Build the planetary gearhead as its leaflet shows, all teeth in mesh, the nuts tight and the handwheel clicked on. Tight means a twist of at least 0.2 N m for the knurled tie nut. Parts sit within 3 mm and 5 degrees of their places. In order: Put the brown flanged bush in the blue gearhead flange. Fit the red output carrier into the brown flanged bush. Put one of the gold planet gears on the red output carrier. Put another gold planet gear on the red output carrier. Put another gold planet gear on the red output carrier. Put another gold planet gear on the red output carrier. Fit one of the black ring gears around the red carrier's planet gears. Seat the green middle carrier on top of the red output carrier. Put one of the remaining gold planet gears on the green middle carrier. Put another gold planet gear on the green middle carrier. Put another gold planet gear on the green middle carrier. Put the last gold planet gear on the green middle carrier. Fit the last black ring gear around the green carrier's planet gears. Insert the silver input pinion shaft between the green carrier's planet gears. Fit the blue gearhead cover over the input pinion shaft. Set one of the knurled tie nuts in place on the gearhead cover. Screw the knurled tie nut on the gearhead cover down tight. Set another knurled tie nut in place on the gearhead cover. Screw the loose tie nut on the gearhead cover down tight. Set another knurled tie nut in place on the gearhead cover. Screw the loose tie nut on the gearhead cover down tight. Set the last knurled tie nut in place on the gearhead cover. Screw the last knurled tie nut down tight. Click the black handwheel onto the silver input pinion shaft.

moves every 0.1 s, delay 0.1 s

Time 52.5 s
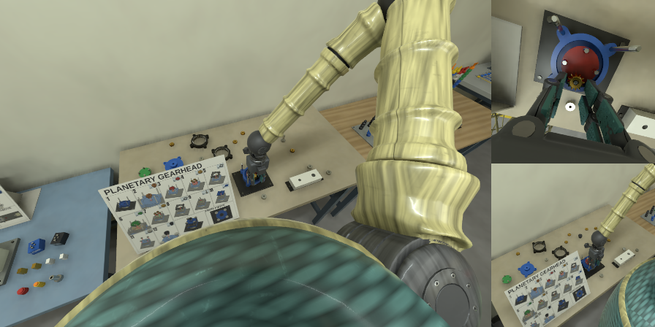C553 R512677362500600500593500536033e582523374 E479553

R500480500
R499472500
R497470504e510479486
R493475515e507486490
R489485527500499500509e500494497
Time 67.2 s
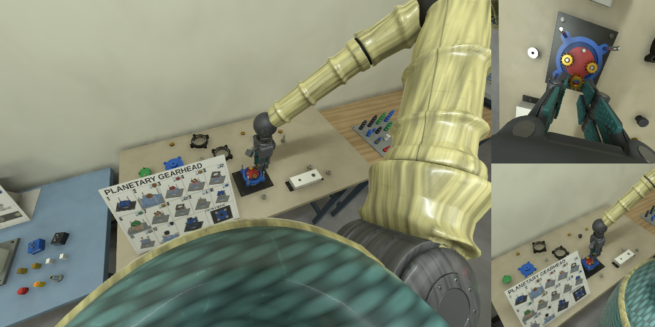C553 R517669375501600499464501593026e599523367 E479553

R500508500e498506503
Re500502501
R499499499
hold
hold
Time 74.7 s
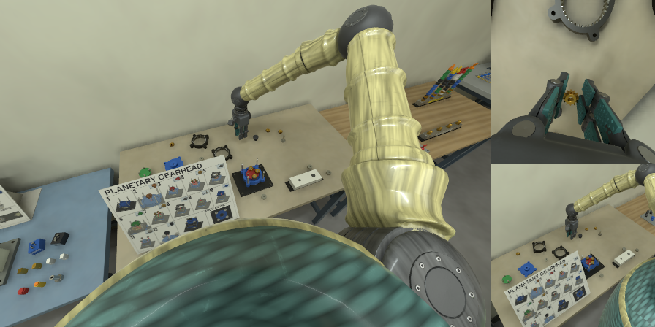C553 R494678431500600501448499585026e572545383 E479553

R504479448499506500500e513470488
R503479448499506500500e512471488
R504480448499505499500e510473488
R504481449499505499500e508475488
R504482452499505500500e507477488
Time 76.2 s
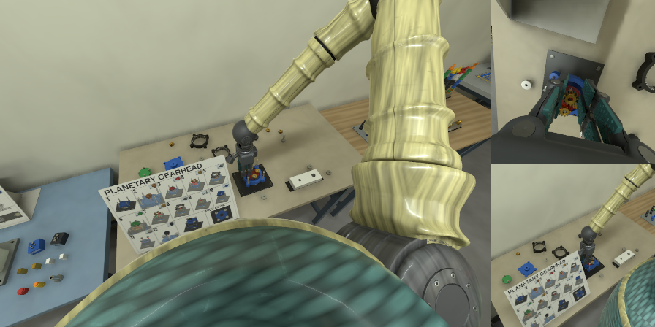C553 R499672369501600499468501595026e575520374 E479553

hold
hold
hold
hold
hold
R500500500500499500500
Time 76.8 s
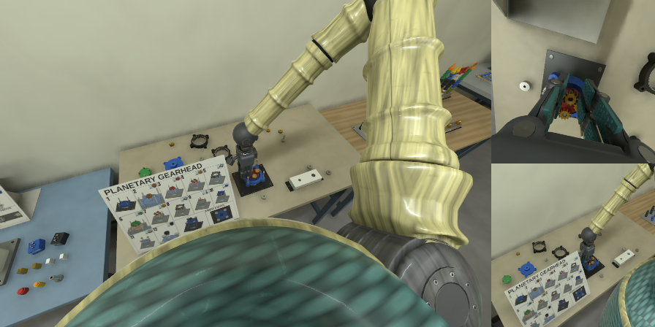C553 R499673369500600500468501595026e574522375 E479553

R500501500500497500500
R500503500
R500503500500499500500
R500503499
R500504499
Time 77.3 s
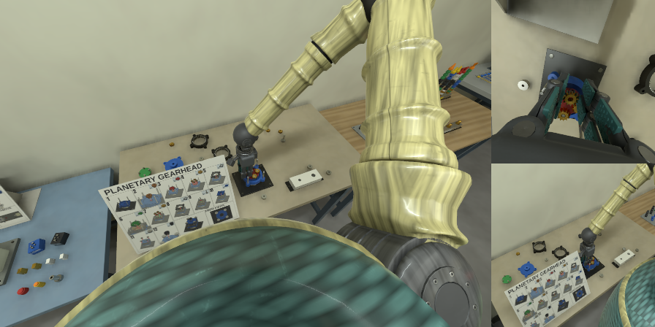C553 R499674369500600499465501594026e573522376 E479553

R499505499
R500505500500499500500
R500504500
R500504500
hold
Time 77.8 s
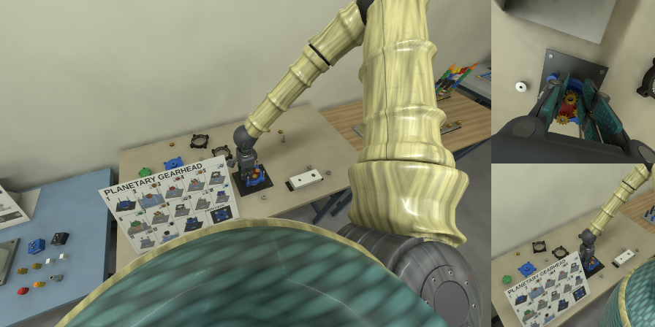C553 R499677368500600499464501593026e572524376 E479553

R500501500
hold
hold
R500500500500500500510
R500500500500500500507
hold
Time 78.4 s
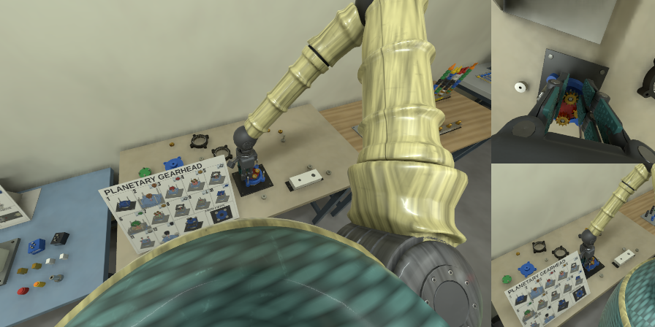C553 R499677368500600499464501593028e572524377 E479553

hold
R500496499
R500487499e507493495
R500478500e511486492
R500470500e512480488
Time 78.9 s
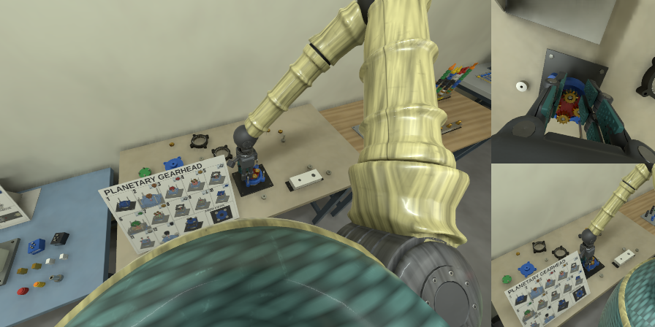C553 R499675368500600500464501593033e573522376 E479553

R495470505e509482489
R489478512e503490494
R482487523500499499540e495498501
R475494534500498500540
R470500539500498500540
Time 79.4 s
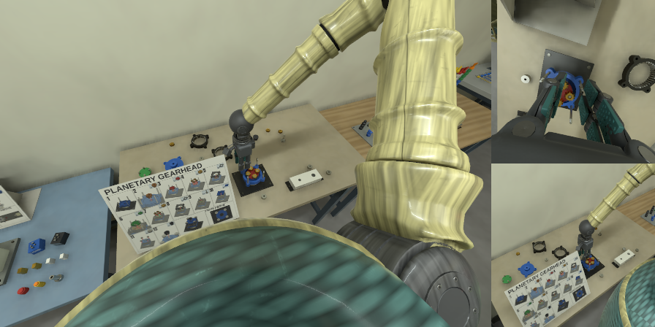C553 R495662374501600500464500593035e576516372 E479553

R469505540500499500540e477516512
R469512540500499500537e477522514
R472520538e475526515
R474527535501498501500e473529514
R476533531e473533514
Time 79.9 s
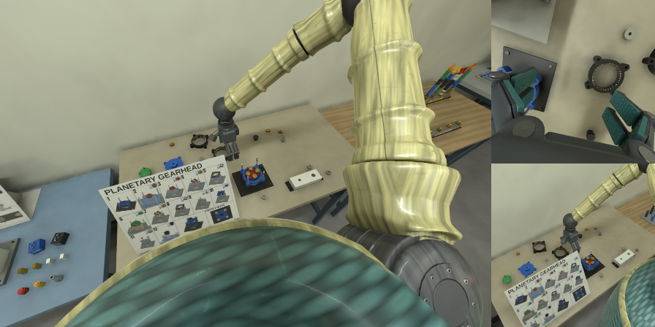C553 R479667396501600498461502592111e563526379 E479553

R479534527501499500500e475532512
R482531523501499500500e477530510
R486525518
R492517511501499501500
R496510505
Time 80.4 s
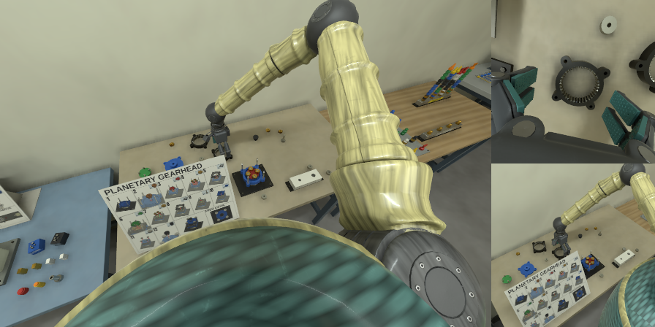C553 R468683409501600498459502591111e551542385 E479553

R499504501
hold
hold
hold
R500506501
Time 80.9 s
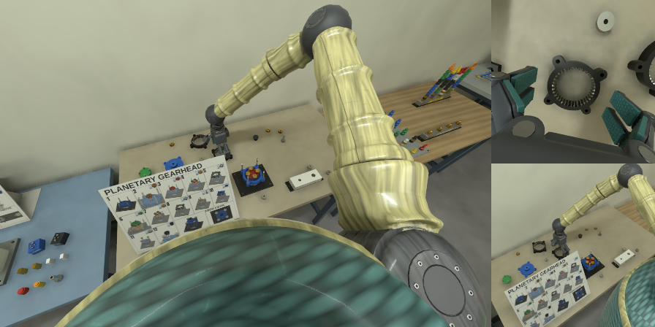C553 R467686411500600499458501591111e549545385 E479553

R501513502
R501516501501500500500
R500515500
R500511499
R500507499
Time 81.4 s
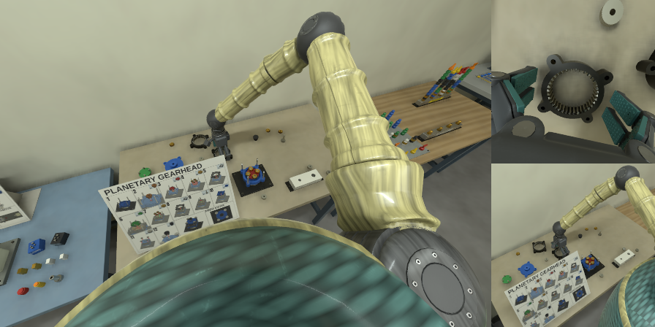C553 R467693412500600500458500591111e547548386 E479553

R500503500
hold
R500500500500500500460
R500500500500500500460
R500500500500500500460
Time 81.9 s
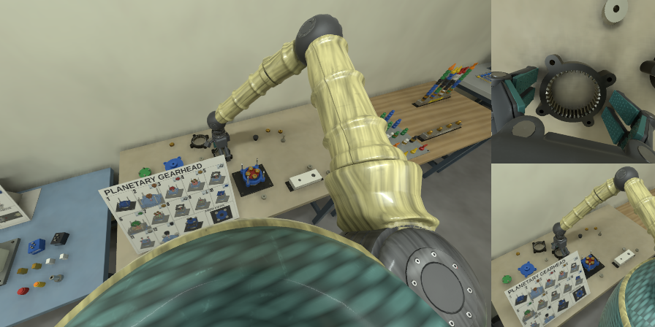C553 R467694412500600500458500591103e546549386 E479553

R500500500500500500460
R500500500500500500490
R500500500500500500490
R500500500500500500490
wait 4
R500491499e506495499
R502480497e510489498
R508468491500501500500e517476495
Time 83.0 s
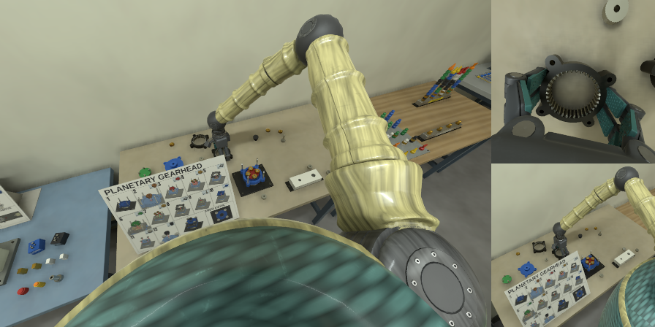C553 R468694411500600500458500591092e547549386 E479553

R516459483e523468492
R522456476500501500500
R526458473
R529463471499501500500e534467485
R531467468499502500500e536471484
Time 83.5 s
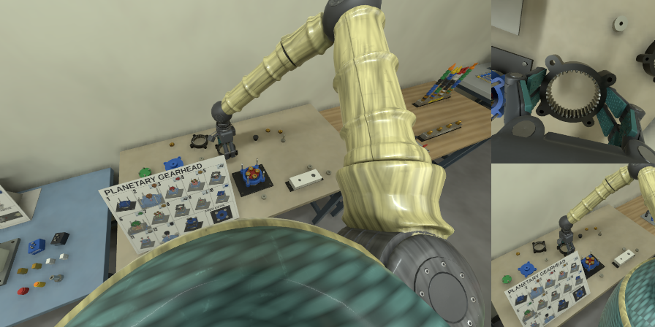C553 R477674402500600501460499591092e560531381 E479553

R535473466e535474483
R536479464499501499500e534478483
R538486462499501499500e534482483
R537491462499502499500e532486484
R532497467e526491488
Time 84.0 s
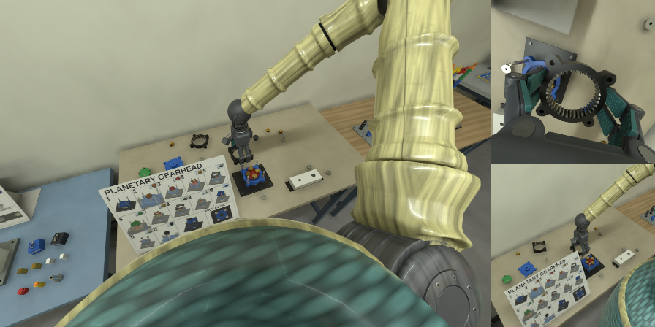C553 R496661384500600500462500593092e580518372 E479553

R526502474e518496492
R516507485e508501497
R506509493e500505502
R501506497500500500500
hold
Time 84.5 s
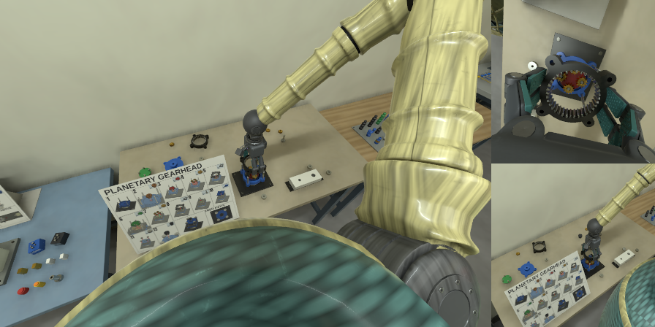C553 R508664372500600499463501593092e588517369 E479553

hold
hold
hold
R499500499
R500501498501501499500
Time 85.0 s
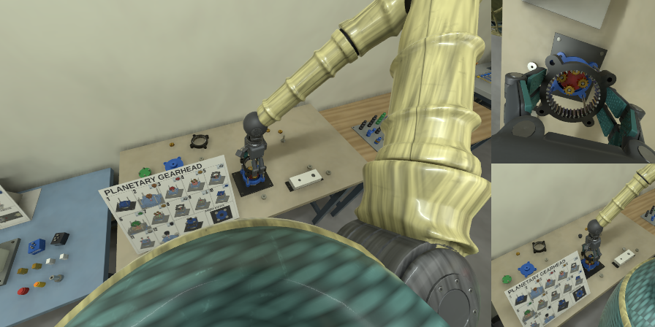C553 R508665372500600500463500593092e588517369 E479553

R500502498
R500503499
R500504499
R500504499
R500503499
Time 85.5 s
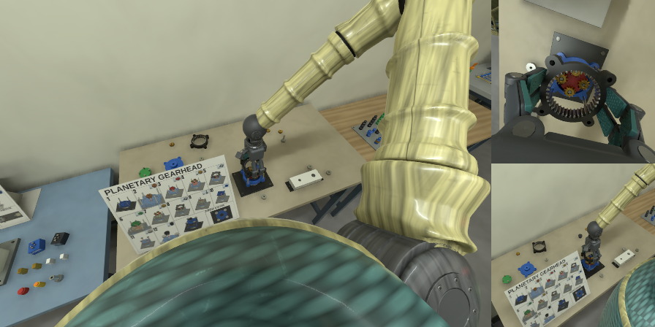C553 R508667372501600501464500593092e586518370 E479553

R500503500
R500503500
R500503499
R500504499
R500504500
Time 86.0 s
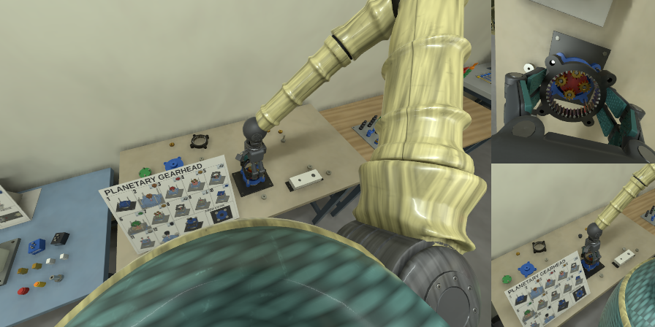C553 R508670371501600501464500593092e584519371 E479553

R500504500
R500503499
R500503499
R500503500e501506501
R500503500e502506501
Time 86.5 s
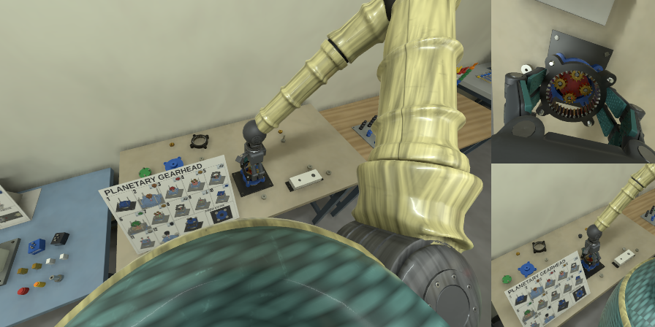C553 R508673371501600501464500593092e582521373 E479553

R500503500e500504502
R500503499e498503502
R500504499e498503502
R500504499e498504501
R500503500e498503501
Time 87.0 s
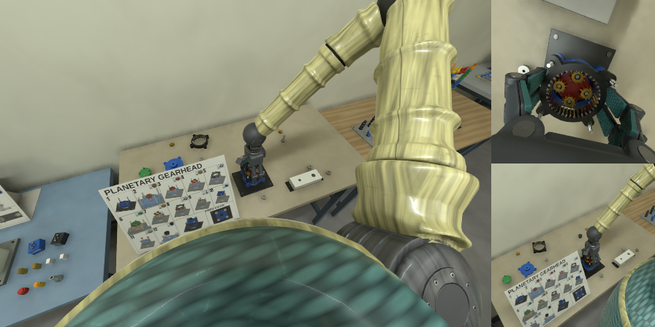C553 R508676371501600501464500593092e582524374 E479553

R500503500
R500503499
R500504499
R500505499
R500505500
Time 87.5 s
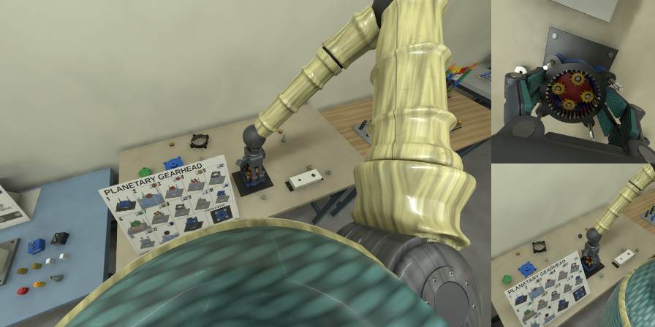C553 R508678371501600501464500593092e581525375 E479553

R500503499
hold
R500499499
hold
hold
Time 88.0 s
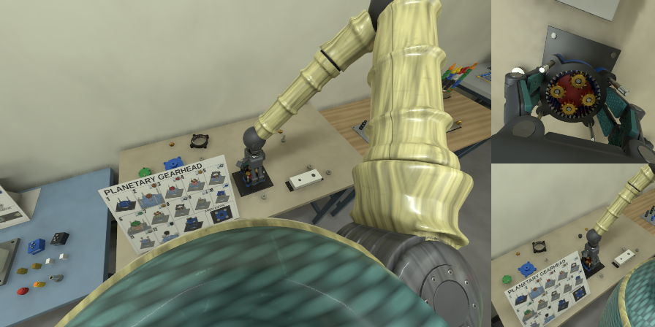C553 R508681371501600500464500593092e580527376 E479553

R500500500500500500510
R500500500500500500509
hold
hold
R500498500
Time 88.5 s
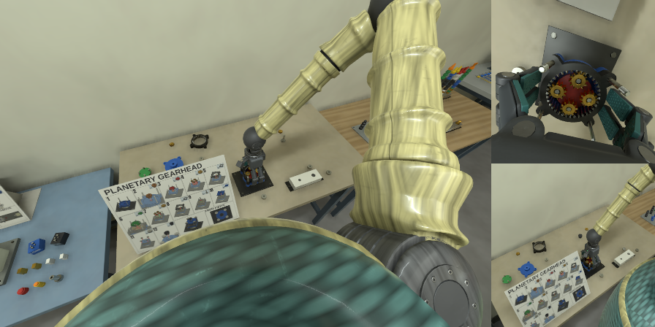C553 R508681372501600500464500593101e580527376 E479553

R500490499
R500481499
R499470499e513480488
R498463500e516477485
R493467505e508480488
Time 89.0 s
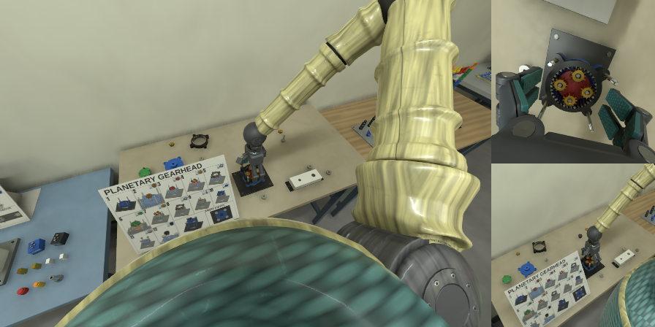C553 R508673371501600500464500593101e583521373 E479553

R485477511e496488495
R471487519e482496504
R460494526500500500475e470503510
R455499527e464508513
R453501526500499500500e462510513
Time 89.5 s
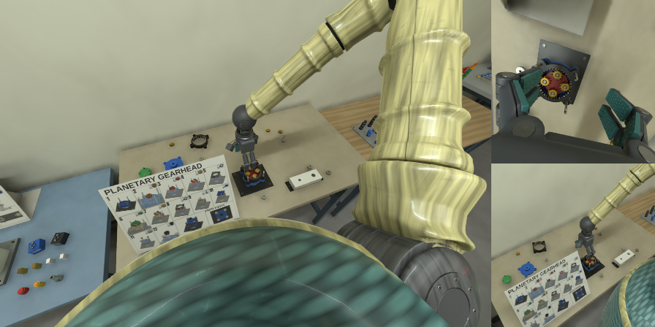C553 R497662379501600500464500593099e578516372 E479553

R452503523e461512513
R451505521e461514512
R450507519e459516511
R450508516e459517509
R449509514e458517507
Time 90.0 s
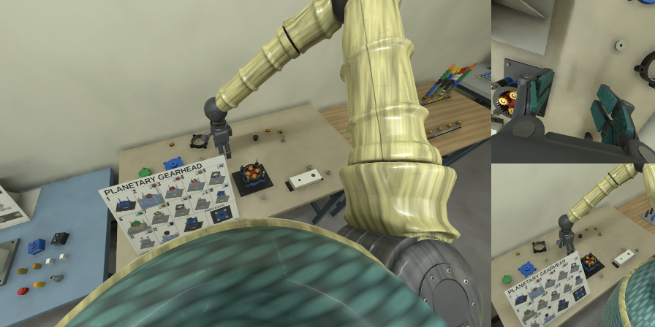C553 R470664392501600500463501593076e556524379 E479553

R448509511501499501500e457518506
R448509508e457518504
R448510505e457519502
R448510502
R447509499500499501500
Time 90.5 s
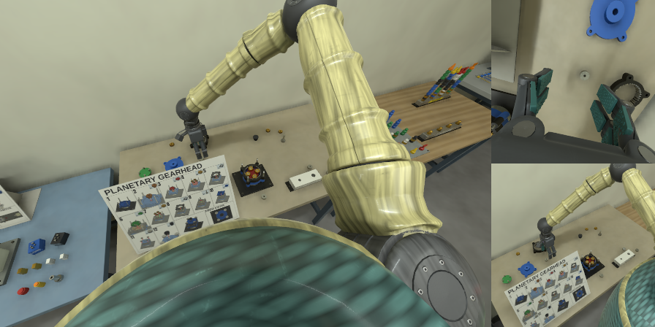C553 R442669397501600500462501593076e532534381 E479553

R447509496e457519496
R448510493e457520494
R449510490e456520492
R449509487e458519490
R449509484e458519488
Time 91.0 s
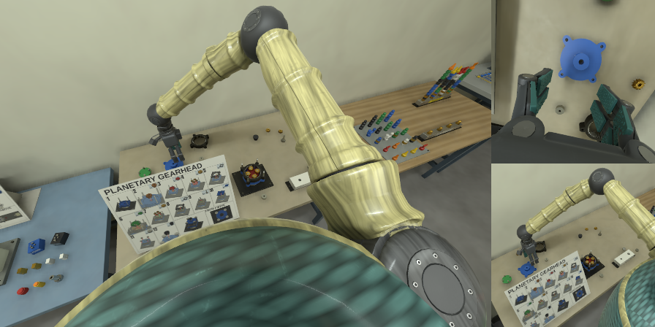C553 R413674395501600499462501592076e508545379 E479553

R450510483501499500500e458520486
R451510481e460519484
R453510479e462519483
R458509479500500501500
R465508481
